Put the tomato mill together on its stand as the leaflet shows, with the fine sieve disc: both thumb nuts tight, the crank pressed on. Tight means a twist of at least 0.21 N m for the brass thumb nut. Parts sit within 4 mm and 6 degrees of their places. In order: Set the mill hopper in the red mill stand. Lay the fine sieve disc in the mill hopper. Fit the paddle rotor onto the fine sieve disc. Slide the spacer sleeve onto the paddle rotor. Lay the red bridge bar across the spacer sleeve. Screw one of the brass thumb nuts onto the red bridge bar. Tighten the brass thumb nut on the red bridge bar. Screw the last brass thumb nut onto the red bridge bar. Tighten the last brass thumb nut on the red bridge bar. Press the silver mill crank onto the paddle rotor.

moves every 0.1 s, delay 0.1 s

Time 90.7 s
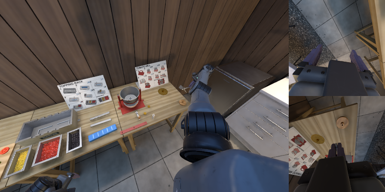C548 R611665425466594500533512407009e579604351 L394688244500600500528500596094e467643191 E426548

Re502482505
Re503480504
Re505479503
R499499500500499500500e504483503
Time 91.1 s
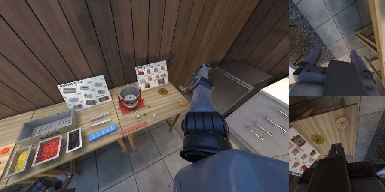C548 R611665425466594500533512407009e580597353 L394688244500600500528500596094e467643191 E426548

R499500500501498500500
R498500499503498500500e495501502
R495500499504496499500
R493500500505495499500e490505503
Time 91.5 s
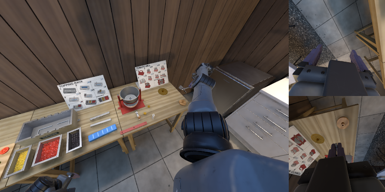C548 R610665425467594502536515408009e580593354 L394688244500600500528500596094e467643191 E426548

R493499499507494499500e488512502
R492500498508492498500e487516502
R490500499509490498500e486519501
R488499499510490498500
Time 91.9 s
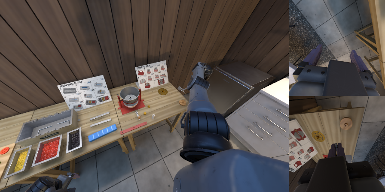C548 R607666425469595510547524415009e575598355 L394689244500600500528500596094e467643191 E426548

R487499499510490498500
R487500499510490498500e488526493
R487499499511490498500e489533488
R486499499511489498500e491535485
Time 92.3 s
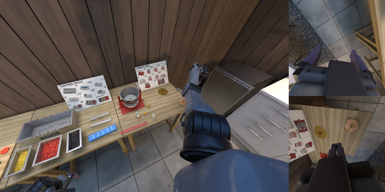C548 R601665424470593521560535428009e569608353 L394689244500600500528500596094e467643191 E426548

R486499499510489498500
R485498499511490498500
R485498499511490498500e486527485
R484498498510490499500 L500500500
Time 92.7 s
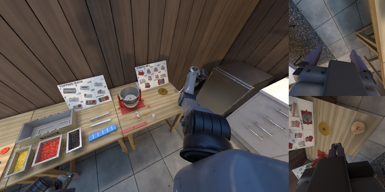C548 R594664424470590533573544448009e563625345 L394688244500600500528500596094e467643191 E426548

R485498498511490498500e480521487
R485497498511490498500
R483497498510490498500e476516490
R483497498511490498500
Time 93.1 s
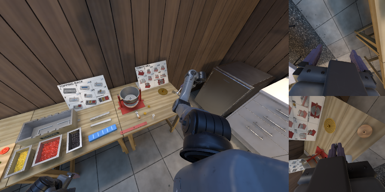C548 R588664423467585541581548465009e557632341 L394689244500600500528500596094e467643191 E426548

R483497498511490498500
R483497498511490498500
R482496498511490498500
R480496497510490498500
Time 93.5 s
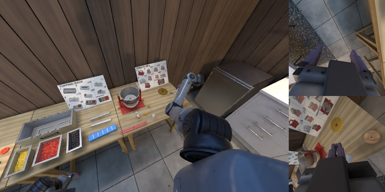C548 R580662422463578550586549487009e546637338 L394689244500600500528500596094e467643191 E426548

R480496497510490498500
R480496497511490498500
R479496497511490498500
R478495496510490497500
